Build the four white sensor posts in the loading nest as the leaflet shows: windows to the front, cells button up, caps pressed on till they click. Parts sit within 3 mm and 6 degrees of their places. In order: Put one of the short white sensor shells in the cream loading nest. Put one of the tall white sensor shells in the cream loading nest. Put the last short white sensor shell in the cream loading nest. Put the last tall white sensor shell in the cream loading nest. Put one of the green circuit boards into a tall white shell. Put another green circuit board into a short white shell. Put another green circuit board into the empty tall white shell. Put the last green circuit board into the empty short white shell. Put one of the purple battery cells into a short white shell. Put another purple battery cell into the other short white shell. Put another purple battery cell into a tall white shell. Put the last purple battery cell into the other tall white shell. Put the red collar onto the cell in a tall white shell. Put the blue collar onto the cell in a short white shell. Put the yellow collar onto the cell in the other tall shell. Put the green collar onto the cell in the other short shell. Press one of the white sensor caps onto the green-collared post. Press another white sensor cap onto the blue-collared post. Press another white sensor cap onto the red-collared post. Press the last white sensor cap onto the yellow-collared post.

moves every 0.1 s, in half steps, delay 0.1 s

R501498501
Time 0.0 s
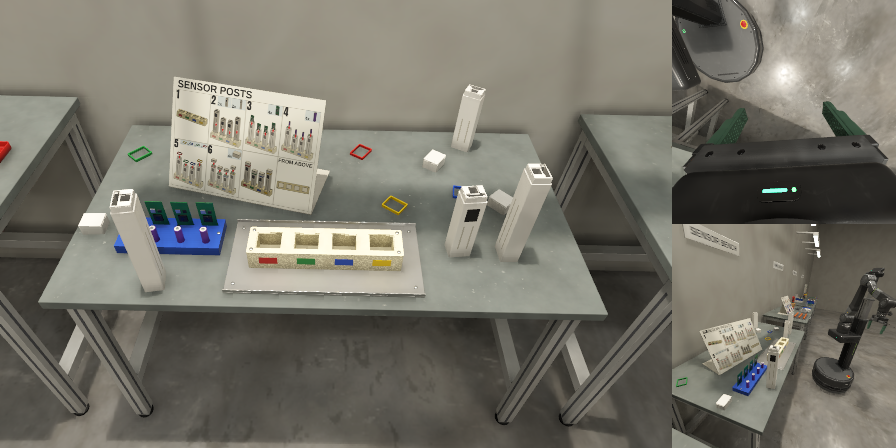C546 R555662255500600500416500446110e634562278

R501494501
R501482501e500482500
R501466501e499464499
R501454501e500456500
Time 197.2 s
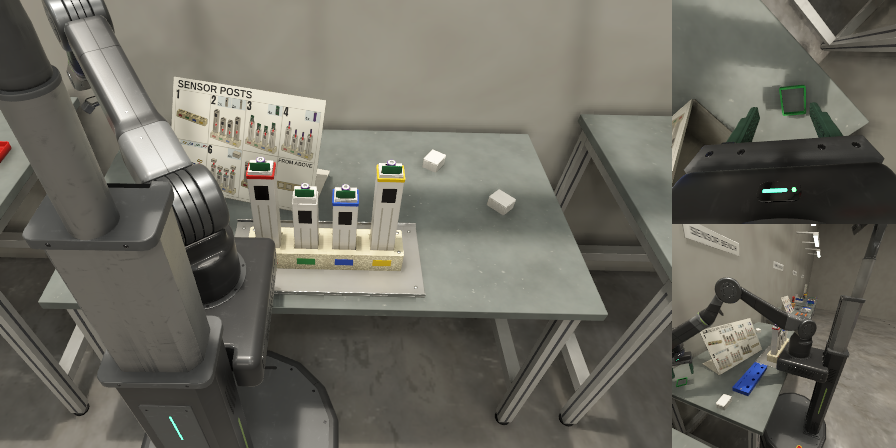C546 R354721540501600499427501568073e381602475

R493520510
R499512504
R501504501
hold
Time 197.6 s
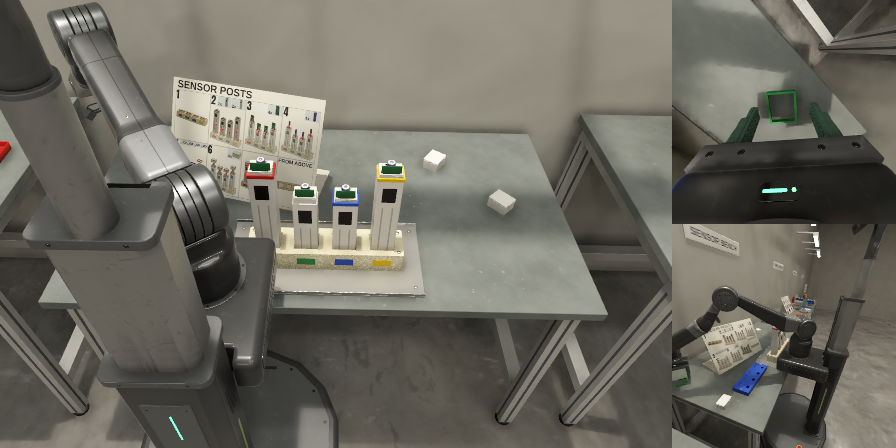C546 R352727543500600500426501567073e379609477

R501498499
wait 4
R504498499
hold
hold
hold
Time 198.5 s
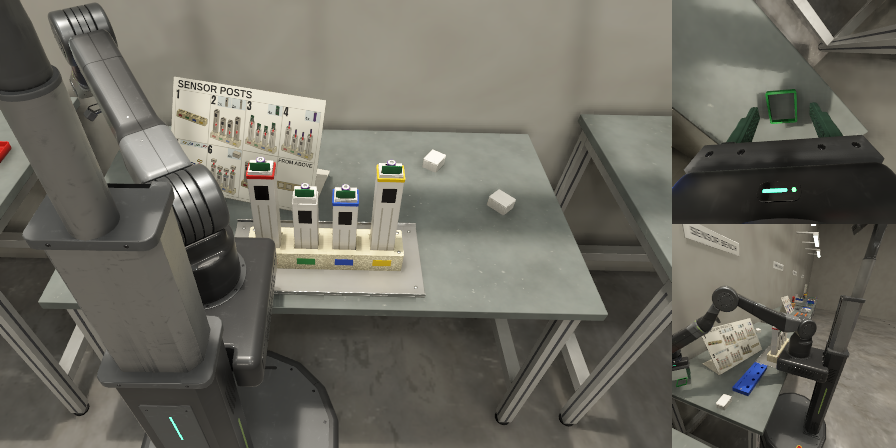C546 R352727543500600500426500567073e379609477

R510508498
R514516500
R511520500
R507520498501502501463
R504514499
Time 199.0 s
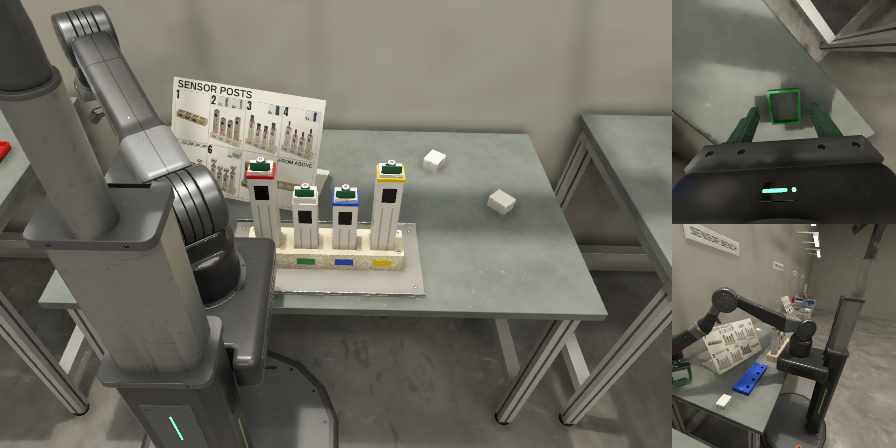C546 R354731543500600500426500567073e380611478

R504508499500500500500
hold
hold
hold
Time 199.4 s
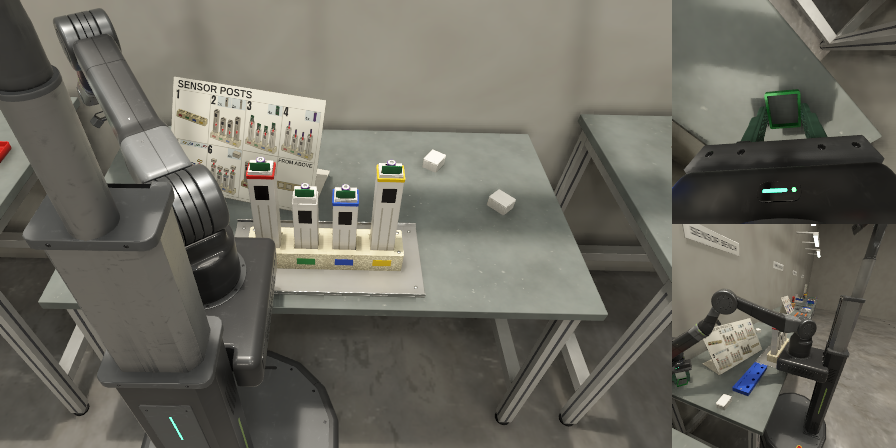C546 R355733543500600500426500567046e380612479

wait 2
R501480493500498500500
R503460486500496500500
R508442463503490500500
R516434438503480500500
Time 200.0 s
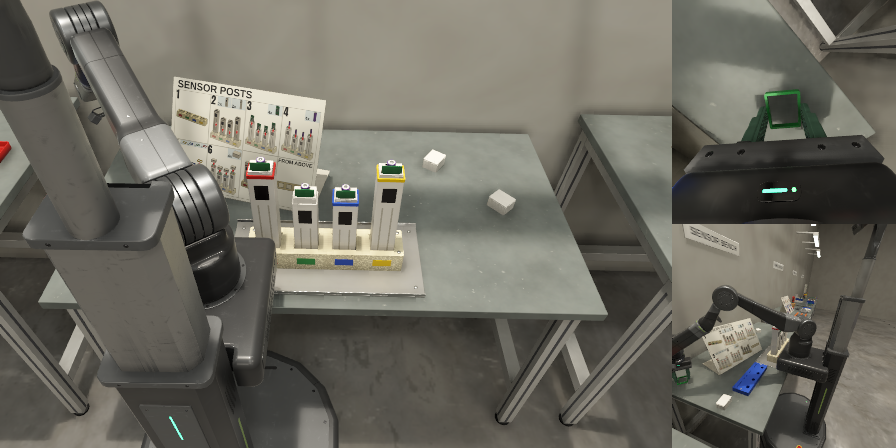C546 R355728541500600500425500566046e380608478

R524424418501472501500
R535422409501466501500
R544424409503464500500
R550428412503462500500
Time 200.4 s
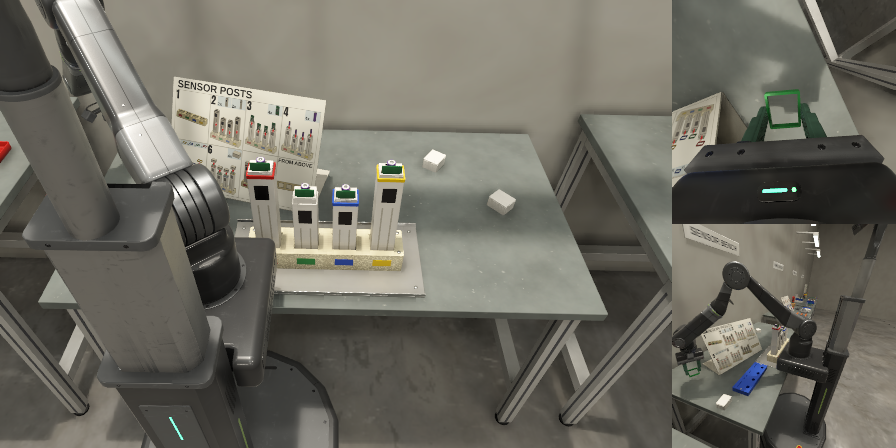C546 R361711523499600503412497547046e384586467

R562434410501458501500
R575438408501454501500
R587438420501454501500
R594436429501454501500
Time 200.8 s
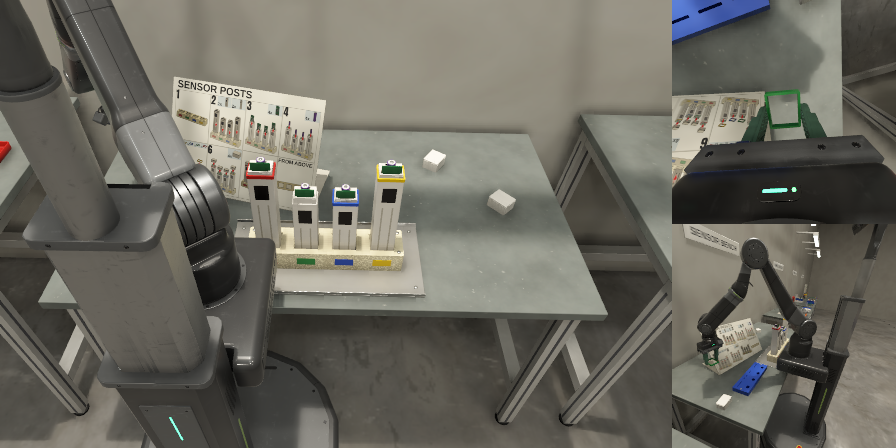C546 R375697503496600504401495515046e394565452

R600436438501454501500
R604438442501454501500
R607442445500454503500
R608444449500454503500
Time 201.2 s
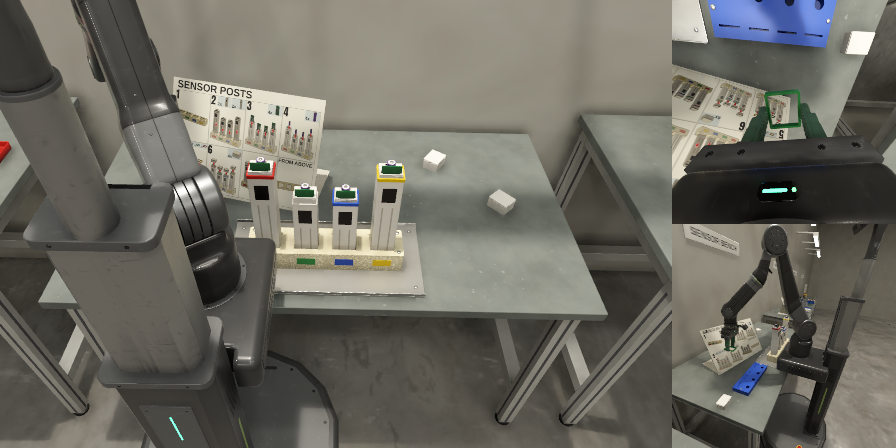C546 R397683489492600504402493479046e411549438

R608442455500454503500
R608440457500454503500
R608444457500454503500
R605446457499454501500
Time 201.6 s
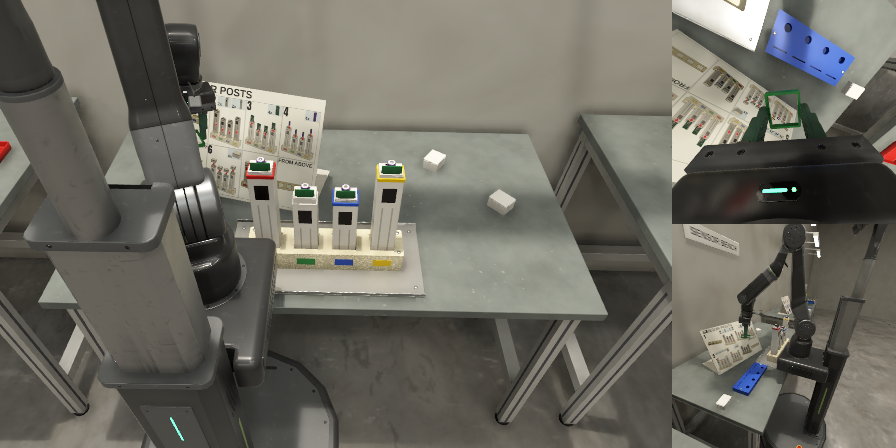C546 R421671479488599502416491447046e428540423

R604446456499454501500
R605444457499454501500
R607444456499454501500
R605446455499452501500
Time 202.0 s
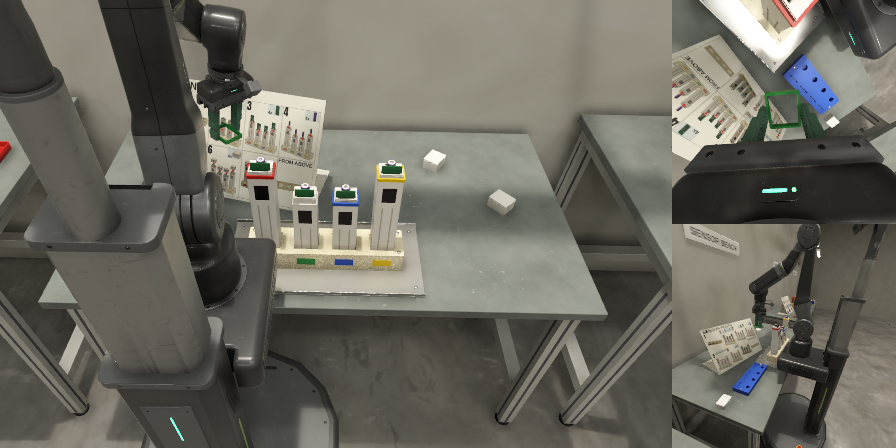C546 R444659469485599497440489421046e438536407

R610454448497452503500
R612466442496452501500
R602484443496454501500
R588504449497460500500
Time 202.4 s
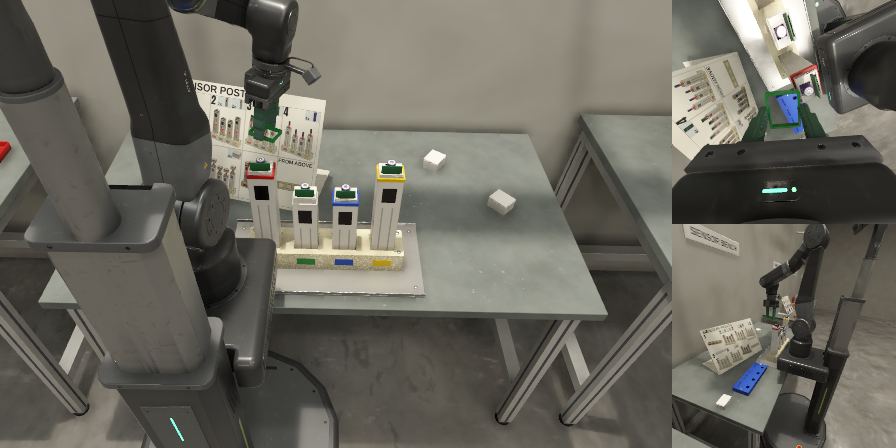C546 R468650456485598491473487405046e440536398

R570534459497470500500
R552558470497476500500
R539572480499482499500
R529576484499486499500
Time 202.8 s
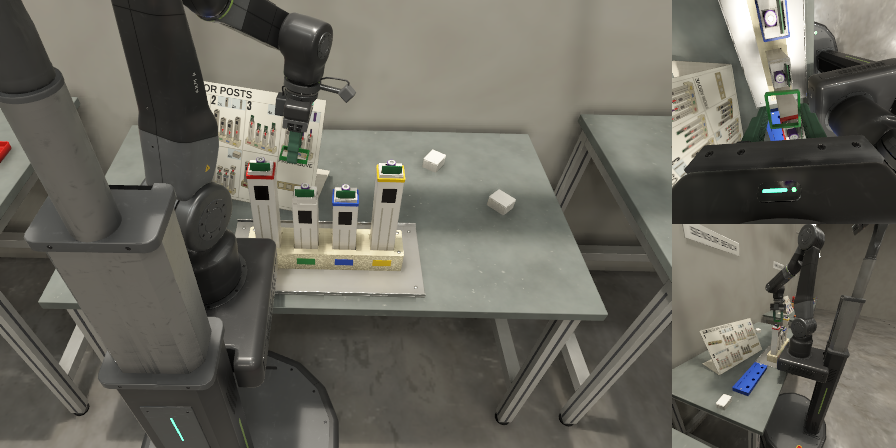C546 R481659447486598486495485401046e444536405

R520562488499490499500
R513542493
R507524496500498500500
R503512497500498500500
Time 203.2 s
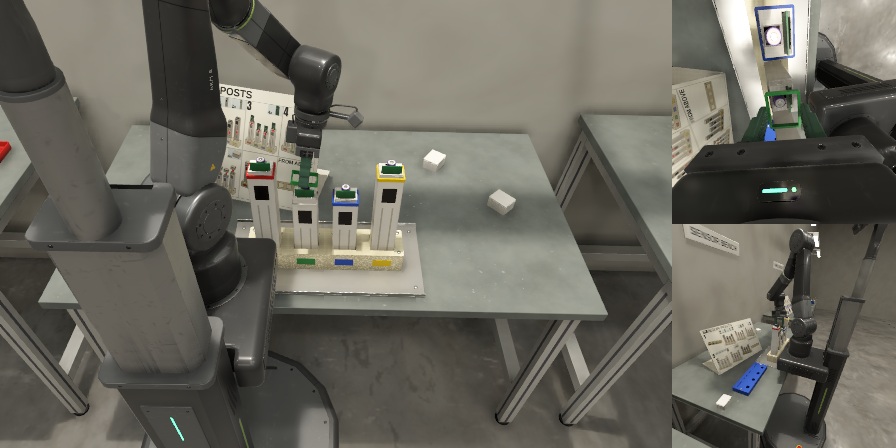C546 R485671445487598484501484401046e452539417

R500506500
hold
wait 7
R497500500
hold
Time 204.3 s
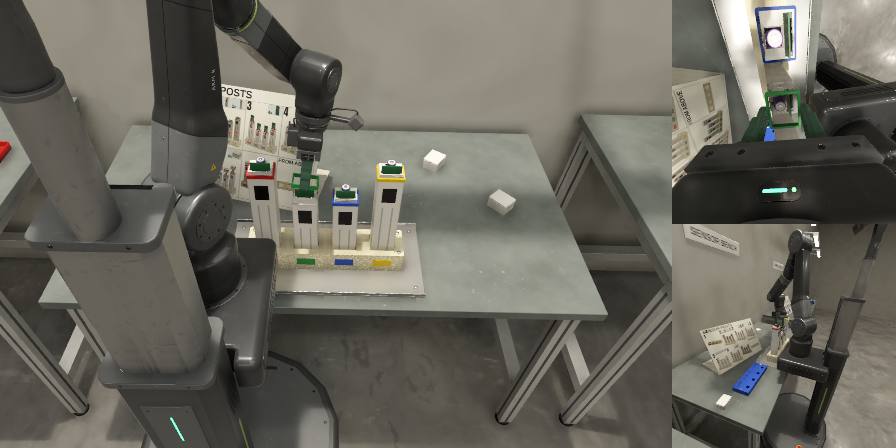C546 R485673445488598484502484401046e453539419

hold
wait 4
R499502499
R497506500
R499510501
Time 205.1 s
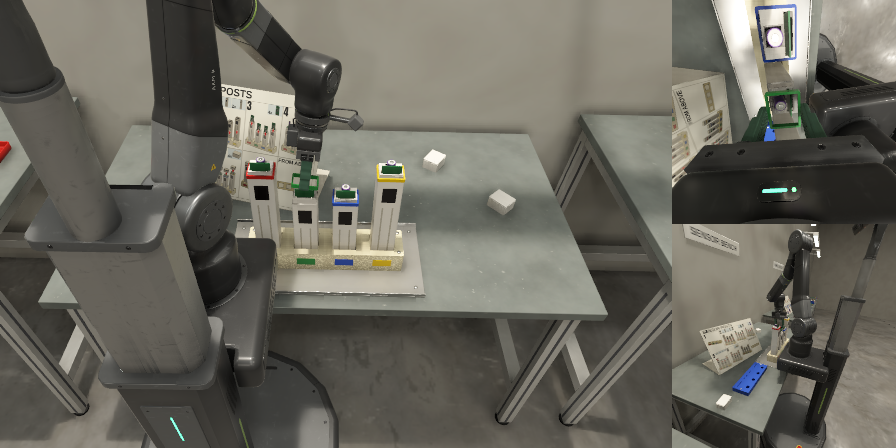C546 R485673445488598484502484401046e453540419

R500512500501500501500
R499510499500502503500
R499510499
R500508500
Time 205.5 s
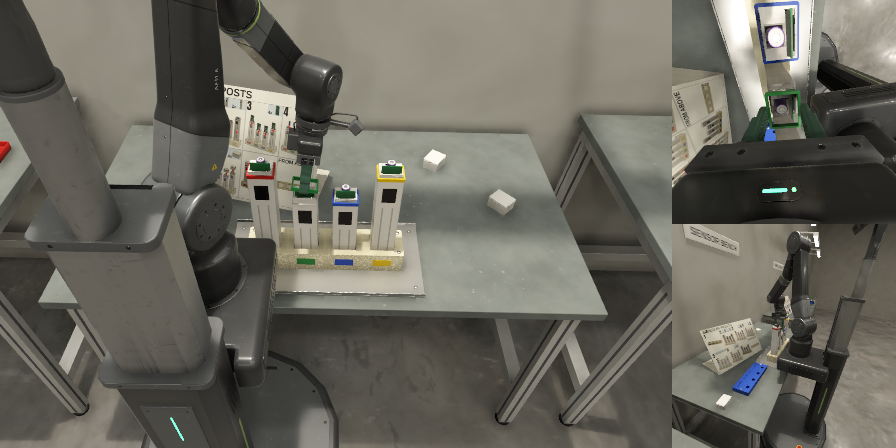C546 R485675445486598484501484401046e455540421

R501506501
R503506500497502503500
R500506500492502509500
R500506500490502510500
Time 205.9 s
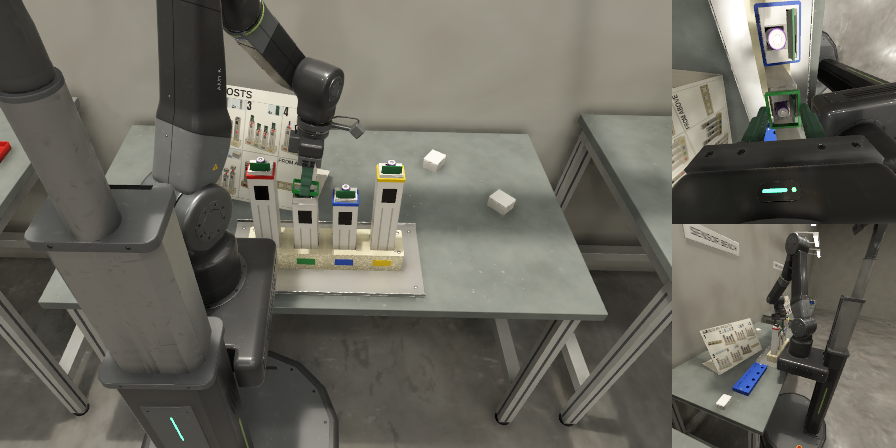C546 R486677445485597483500483401046e457541424

R496504496
R491500492
R491502492498500493500
R496504496498500482500
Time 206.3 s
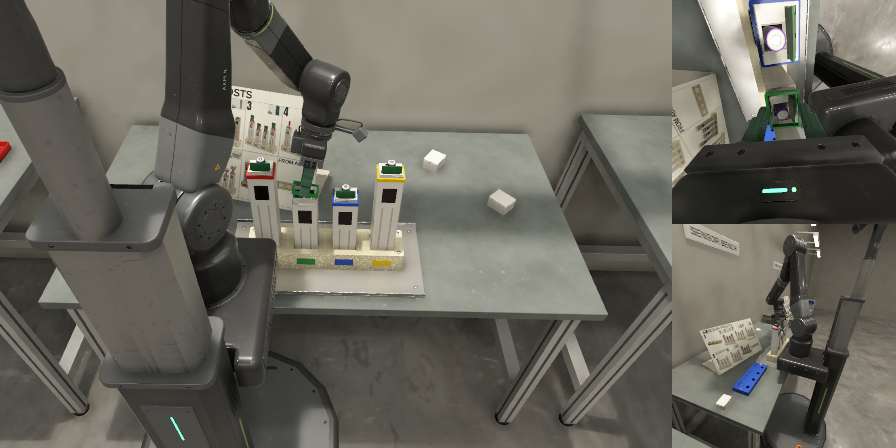C546 R485678445480596479500479402046e459543427

R496506499500498472500
R497506497507498476500
R501506496518496490500
R504506496525496497500
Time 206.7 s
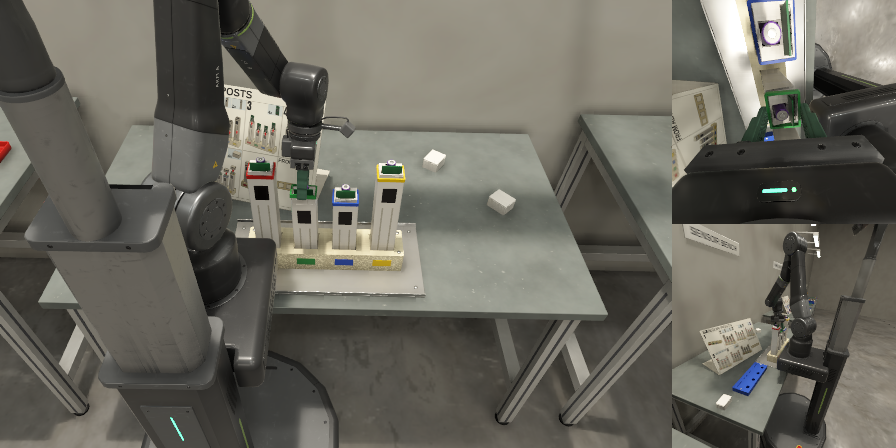C546 R484680444497598480498480402046e454541425

R503506497525498500500
R500508500521498501500
R500510503511500500500
R499510504
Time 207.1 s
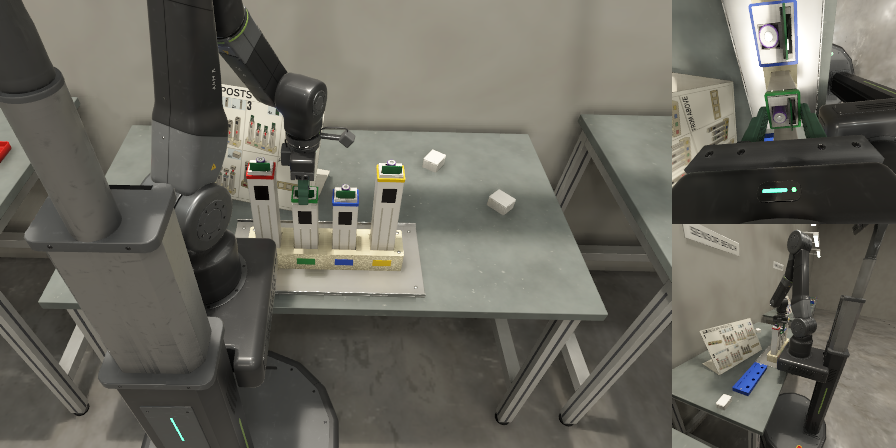C546 R485681444498600499500499400046e454540420

R499508504
hold
hold
R500500500500500500500
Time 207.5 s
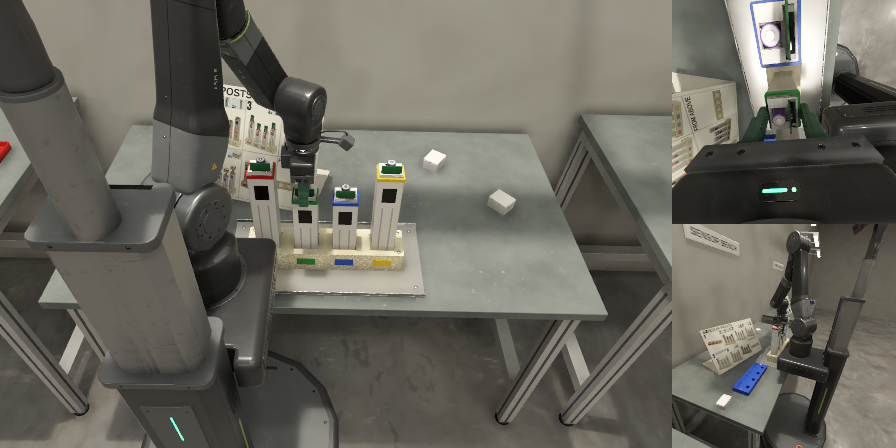C546 R485683444499600500499500400046e454540421

hold
hold
hold
R499500499500500500514
hold
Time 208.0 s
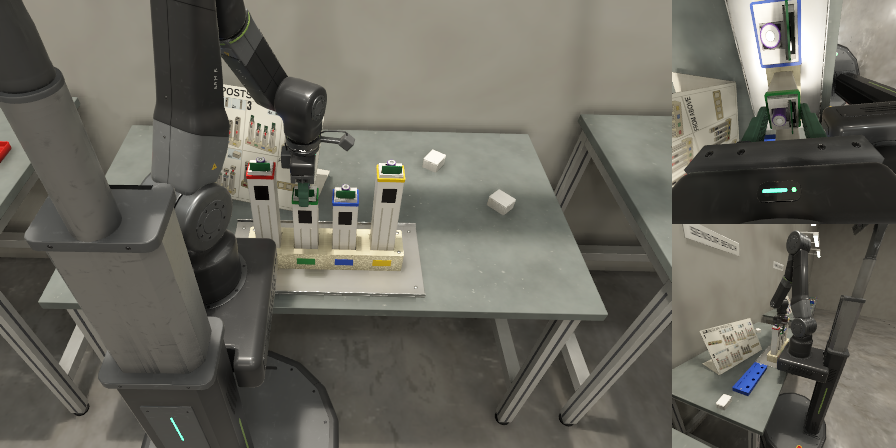C546 R485683444499600500499500400046e454540421

hold
hold
hold
hold
R500482500
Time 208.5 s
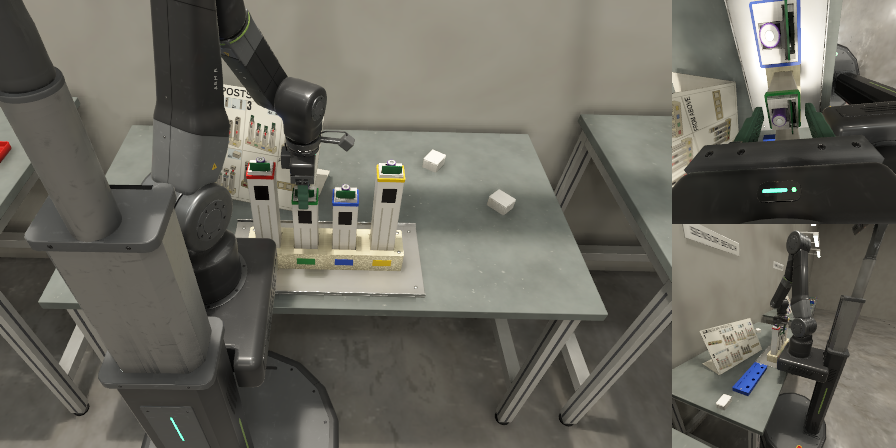C546 R485683444499600500499500400060e454540421

R500464500
R507448504500504500500
R516442513500510500513
R530456529500518500500
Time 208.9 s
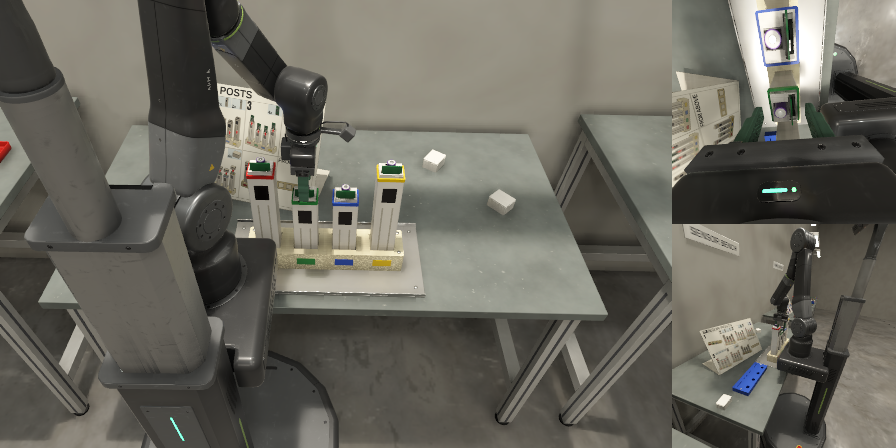C546 R486676445499600500498500400060e450538414

R546476547499528499500
R565490574500542497500
R576498591499554496500
R578510598499562496500
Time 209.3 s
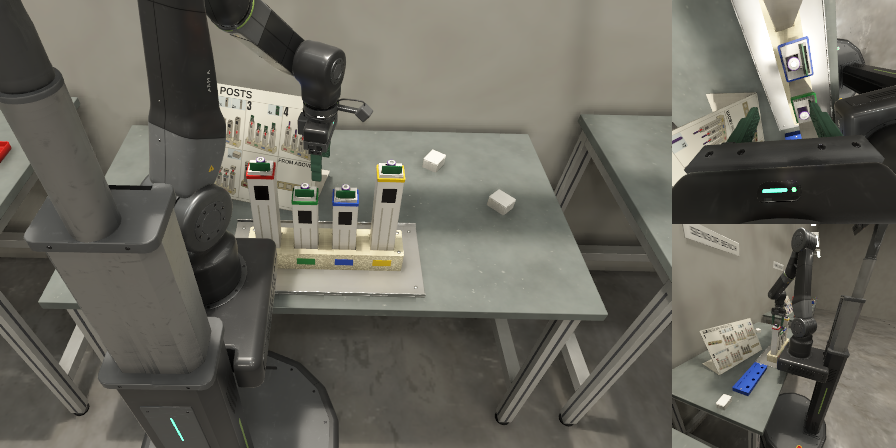C546 R496669456500600500476500403073e453539416

R572520601499566496500
R568528602497568494500
R561530604497570494500
R548532603499574496500
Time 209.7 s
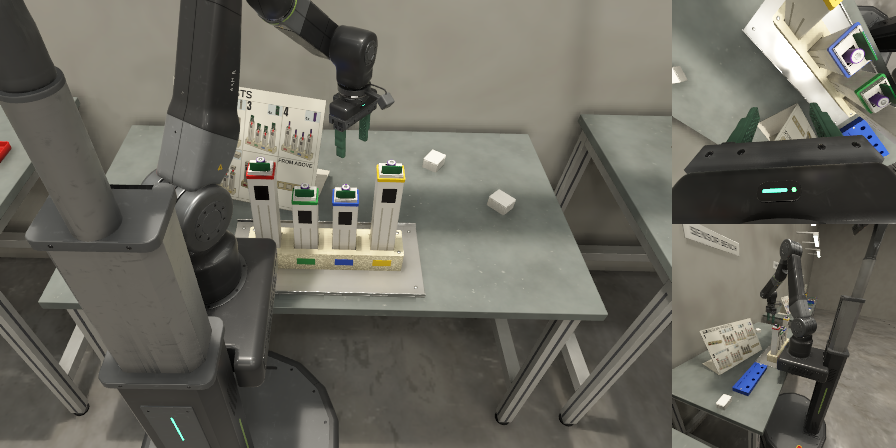C546 R513673478502600497432499427073e465547436

R535532598497574497500
R520532600496574496500
R506532603496574496500
R490530599496574499500
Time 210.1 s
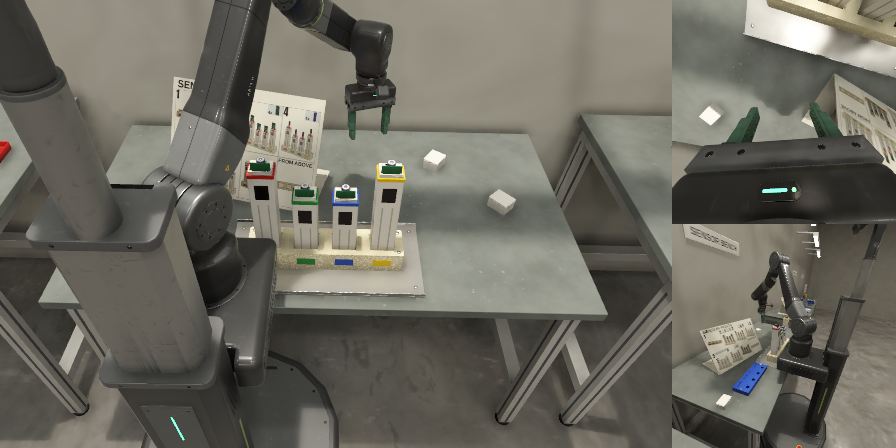C546 R522680501502600492403500475073e473561454

R477528592497574500500
R464530588497574500500
R450536588496576501500
R438544584497574503500
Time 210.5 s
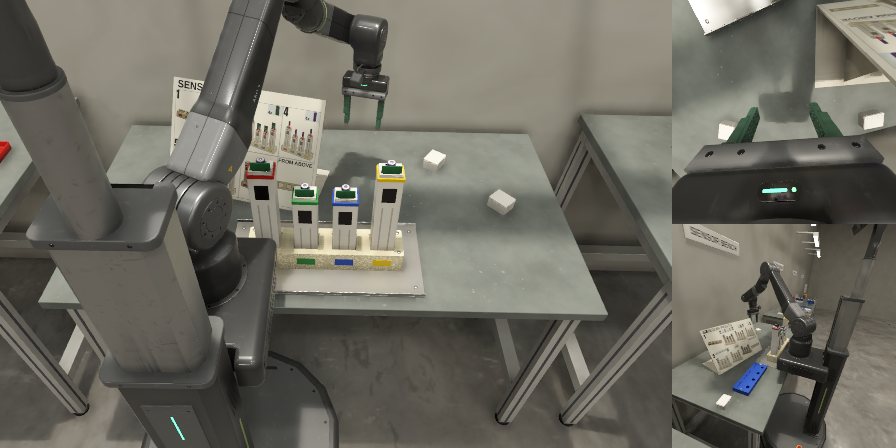C546 R518687523496599489405500532073e474575470

R428550580497574503500
R419554575497572503500
R411558572499568504500
R403558571500564503500
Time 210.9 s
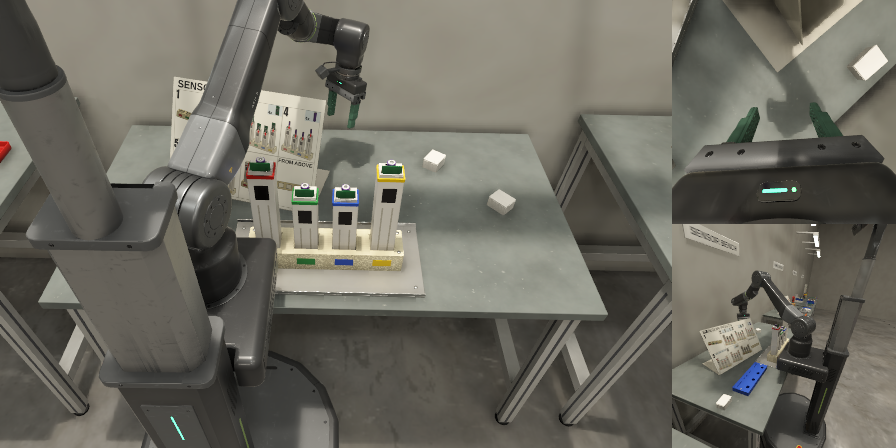C546 R503699541488599489438501578073e470588482

R398556568500560503500
R395556562501556504500
R398556554501552504500
R412548542503544503500
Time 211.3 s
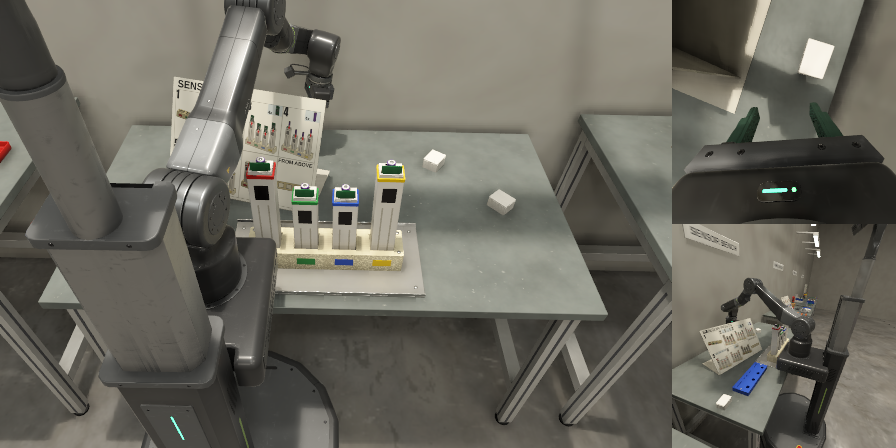C546 R481712557482598495480501598073e460600491

R428540531503534503500
R452526520501522501500
R470516513501514501500
R483508506501510501500
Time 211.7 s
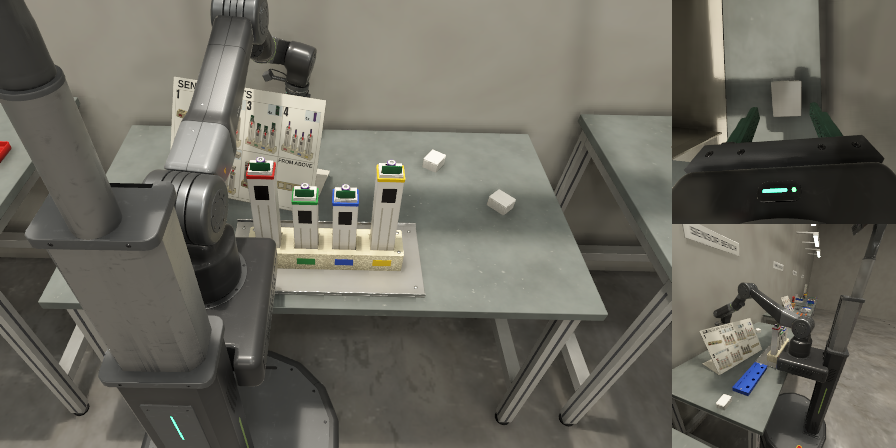C546 R465721565480598501506501600073e452607495

R490504502
hold
hold
hold
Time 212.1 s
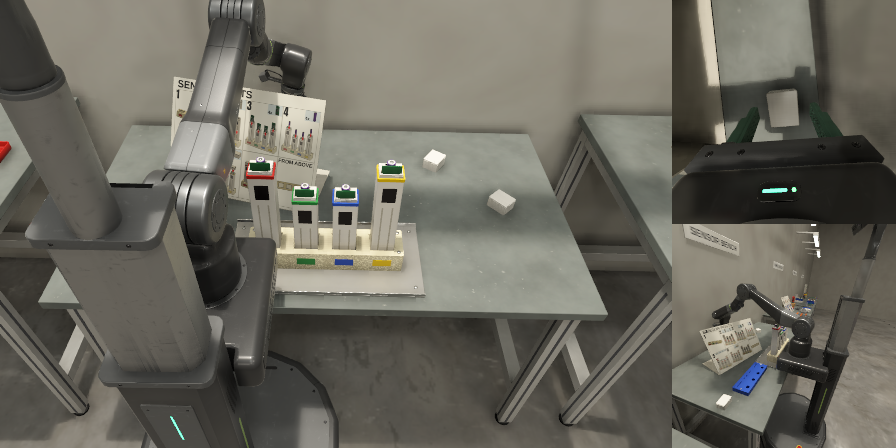C546 R463723566480598502511500599073e451608495

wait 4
R500498497
hold
hold
R499516496
R497532494
R497536494
R499532496500500500463
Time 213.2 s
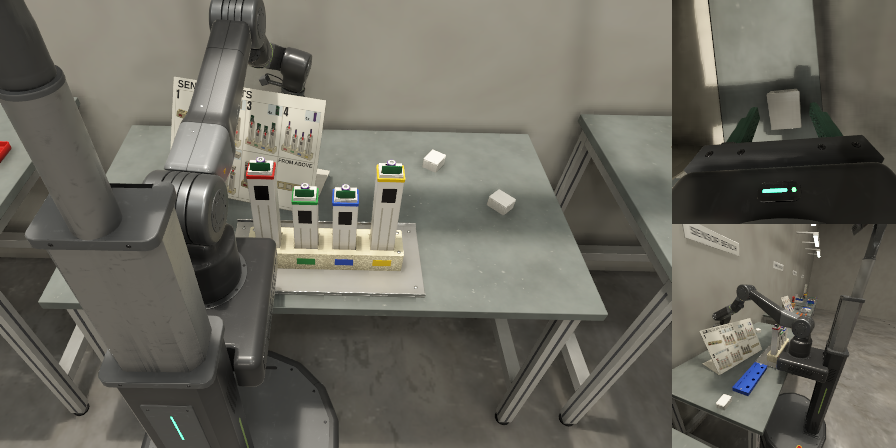C546 R462727565480598502511500599073e451610496

R499524499
R500514500
R500506500
hold
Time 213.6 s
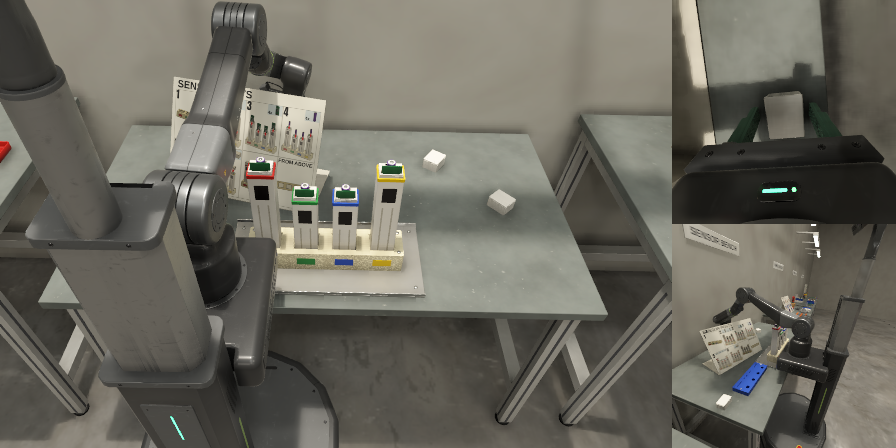C546 R462732565479598502510500599060e451614497

hold
hold
hold
R500480494
R501456490
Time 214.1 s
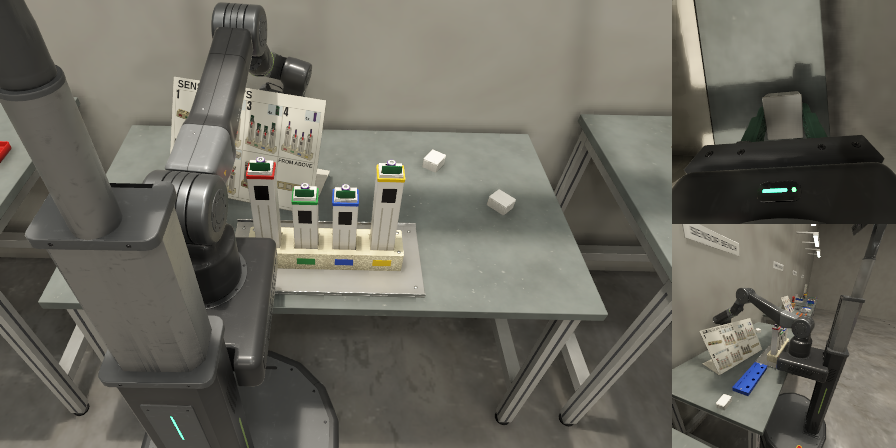C546 R462732565480598502511500599046e451614497

R503426480500498500500
R505404472
R504390467499500499500
R502384463
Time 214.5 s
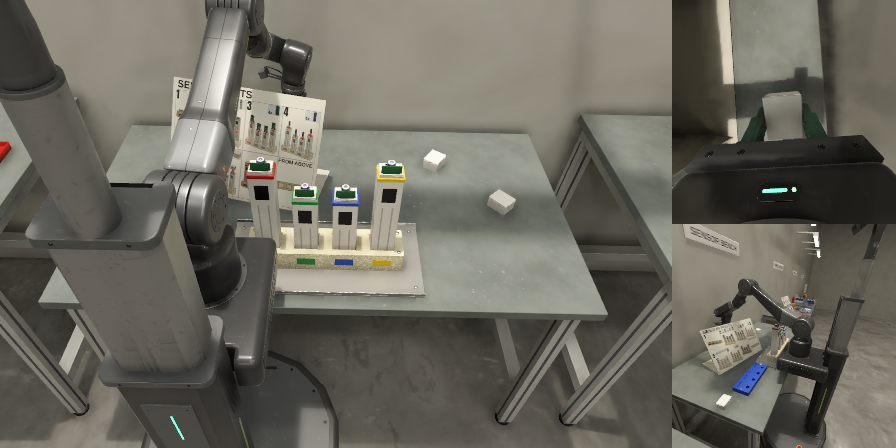C546 R463715561480598502510500600046e451601493

R505380460496498499500
R509378459
R509378462
R509378462497500500500
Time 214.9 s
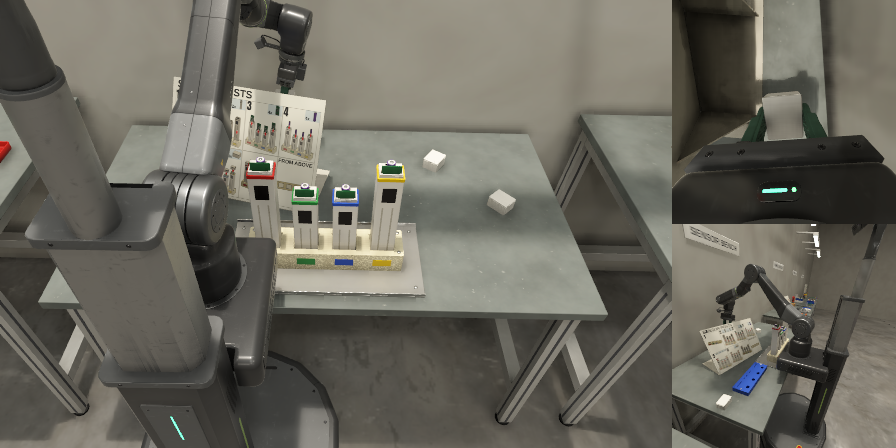C546 R465688552481598501509501600046e450580481

R507386462
R508398460497498497500
R511424452
R513450438496498499500
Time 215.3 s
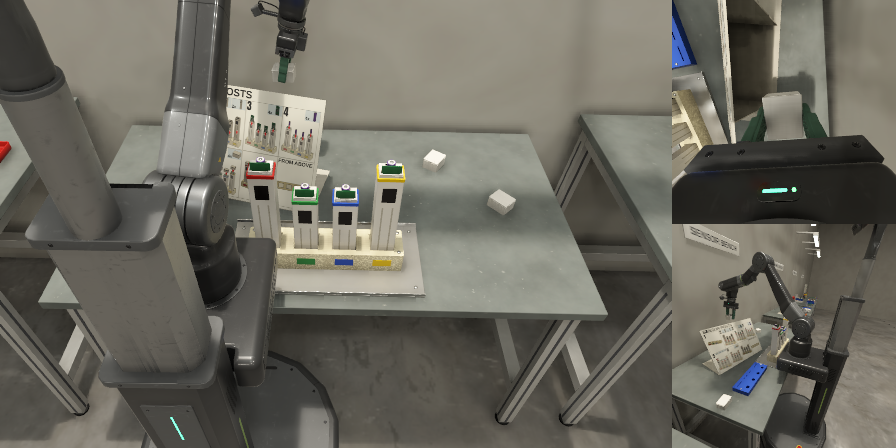C546 R467665544482598499509502600046e450565468

R517474413496498499500
R521488392494498497500
R524492378494498497500
R526494375493498496500
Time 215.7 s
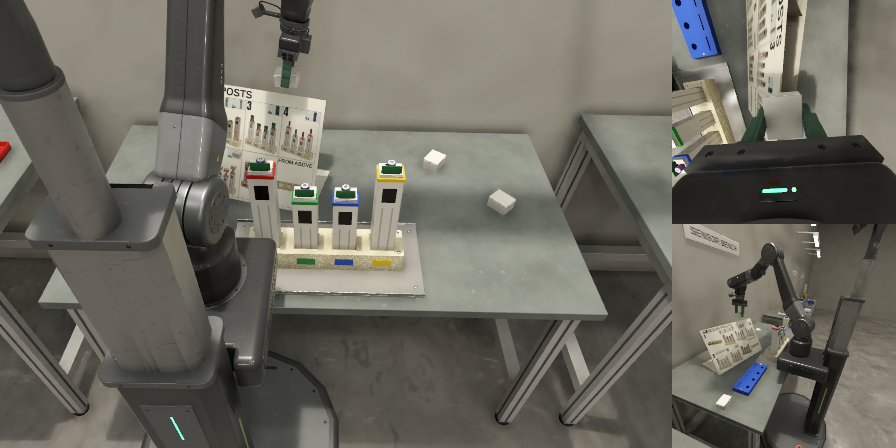C546 R471660523483598496507505600046e450555454

R525500377493496496500
R528506379493496496500
R527510378493498496500
R525512374494498497500
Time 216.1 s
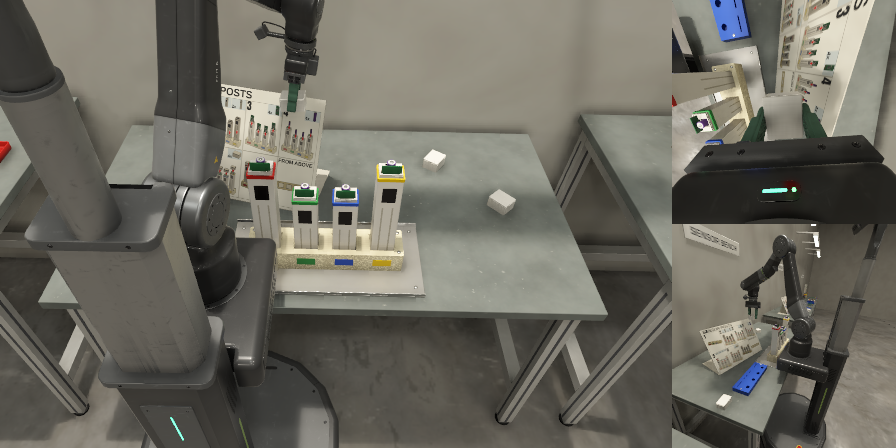C546 R477660496486599491505510599046e451546439

R528516374494498497500
R529518378493498496500
R529516381494496494500
R525514385494496494500
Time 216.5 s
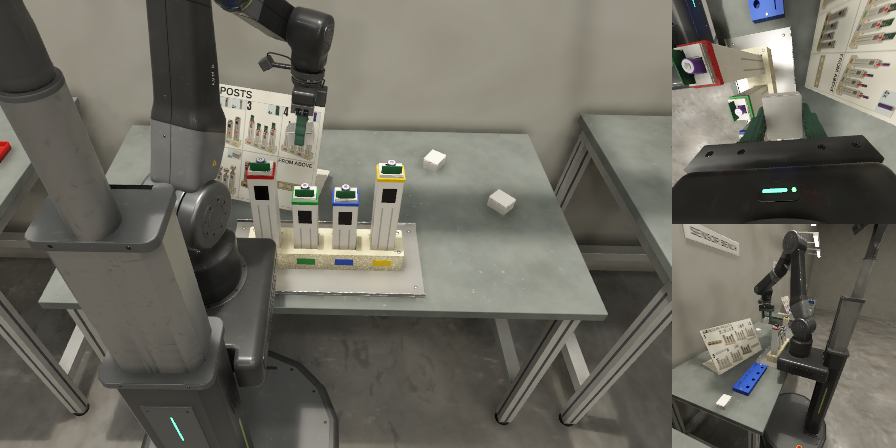C546 R483664469488598487504514599046e451541425

R520516399494498497500
R516520421494498497500
R511524449
R505526472
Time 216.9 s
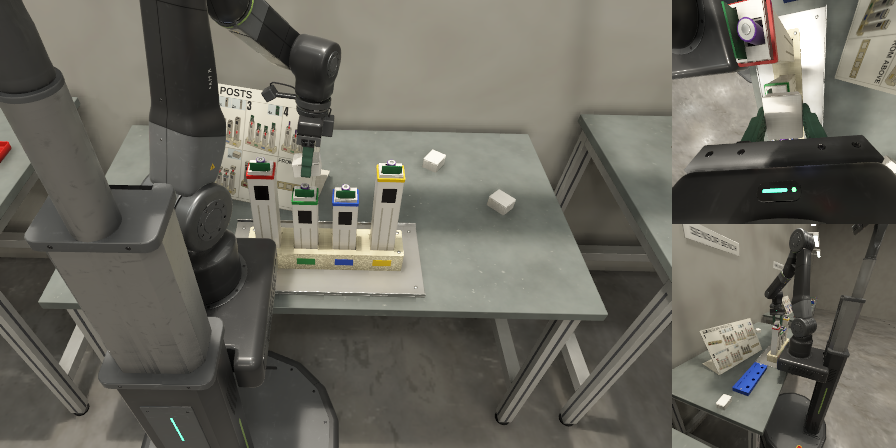C546 R487668448490598484503517599046e451539417

R504520484499500499500
R503510491
R499504496
hold
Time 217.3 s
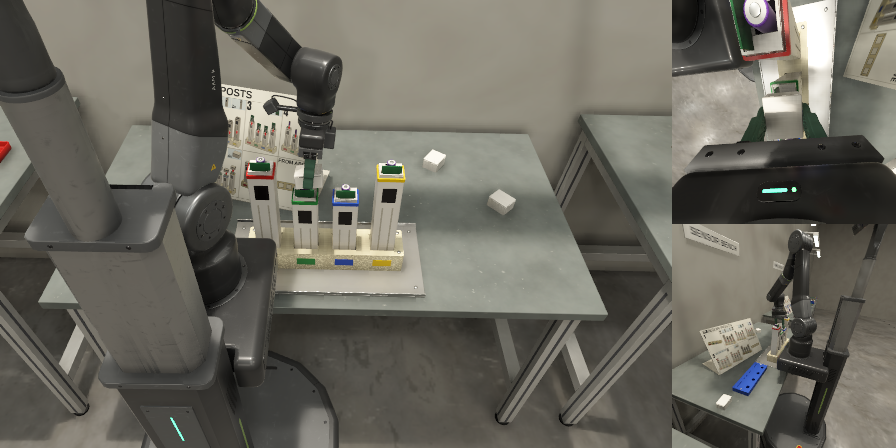C546 R488672445491598483502517598046e453539419

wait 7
R500500500
hold
hold
hold
R497500500
hold
hold
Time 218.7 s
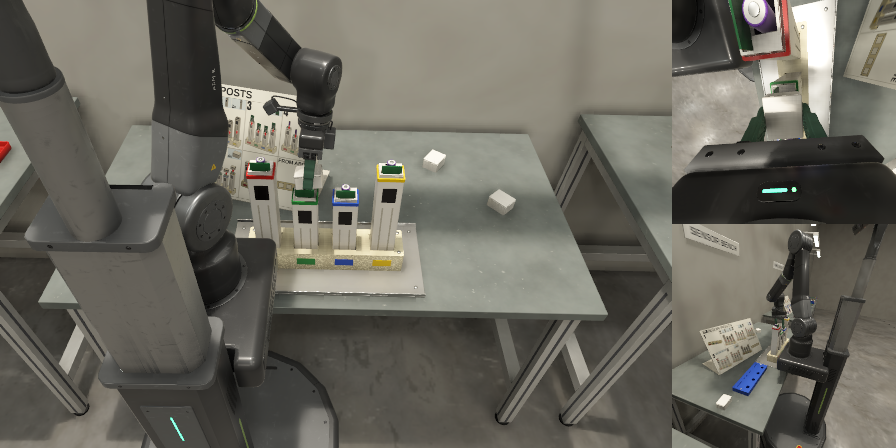C546 R488672445491598483503517598046e453540419

hold
R496500499
R493502499
R490502499
R489502500
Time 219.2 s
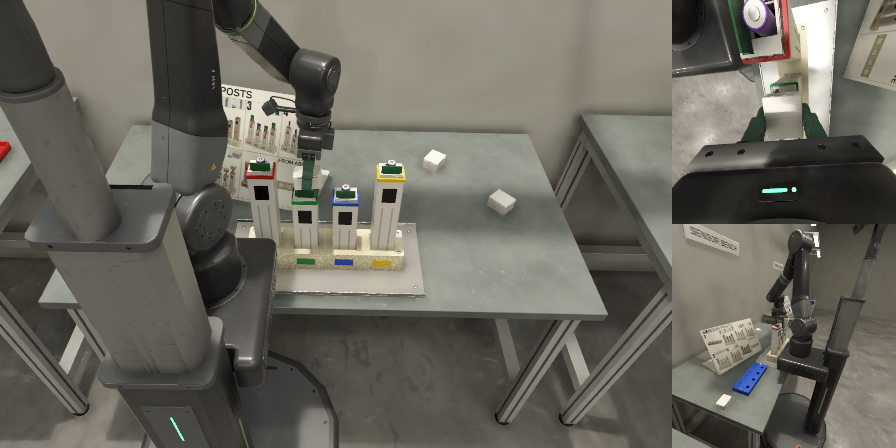C546 R487673445491598483503517598046e453540419

R487502499
R487504499
R493506499
R497510500
